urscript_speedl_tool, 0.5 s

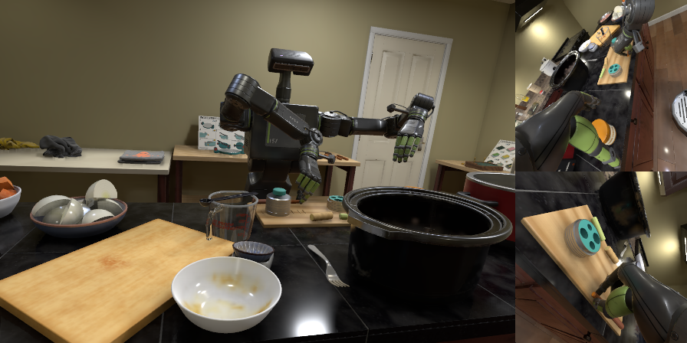R 164 297 971, -40 91 -13, 30 -1 -95, 0, tips 15 37 124, 16 57 126, 6 44 64, -10 41 57, -22 41 52. L 531 154 1111, -1 100 0, 61 0 80, 96, tips 15 12 123, 21 -106 124, 4 -106 125, -13 -107 122, -28 -104 102. Base. Camera 325, 2 22 98, 100 -8 0

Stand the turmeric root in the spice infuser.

speedl(in_tool([-0.012, 0.000, -0.027, 0.00, 0.00, 0.00]), a=5) # right
rq_move(255) # right
set_thumb([0.001, -0.011, 0.004]) # right
set_index([-0.002, 0.012, 0.004]) # right
set_middle([0.000, 0.001, 0.003]) # right
set_ring([0.001, 0.000, 0.003]) # right
set_little([0.001, 0.001, 0.001]) # right
speedl(in_tool([0.000, 0.000, 0.000, 0.00, 0.00, 0.00]), a=5) # left
rq_move(0) # left
set_thumb([0.000, 0.000, 0.000]) # left
set_index([0.000, 0.000, 0.000]) # left
set_middle([0.000, 0.000, 0.000]) # left
set_ring([0.000, 0.000, 0.000]) # left
set_little([0.000, 0.000, 0.000]) # left
set_base([0.000, 0.000, 0.000])
